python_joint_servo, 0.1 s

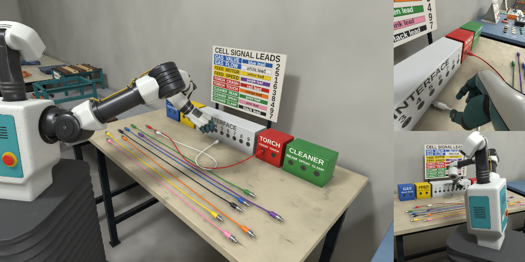R joints -10 119 94 -110 76 -30, 445 -589 92, 43 -26 -87, -52 -86 0, 12, tips 15 28 124, 15 66 125, 6 44 75, -10 41 66, -22 40 59. Torso joints 217. Base. Camera -652 -670 587, 90 11 -42, 13 -99 1
arm.servo_j([-0.174, 2.080, 1.637, -1.922, 1.334, -0.522])
arm.gripper.move(0.012)
arm.move_thumb(0.015, 0.028, 0.124)
arm.move_index(0.015, 0.066, 0.125)
arm.move_middle(0.006, 0.044, 0.075)
arm.move_ring(-0.010, 0.041, 0.066)
arm.move_little(-0.022, 0.040, 0.059)
torso.move(0.217)
base.move(0.000, 0.000, 0.000)

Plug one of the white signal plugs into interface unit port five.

arm.servo_j([-0.294, 2.131, 1.553, -1.874, 1.234, -0.505])
arm.move_index(0.015, 0.065, 0.125)
arm.move_little(-0.022, 0.040, 0.060)
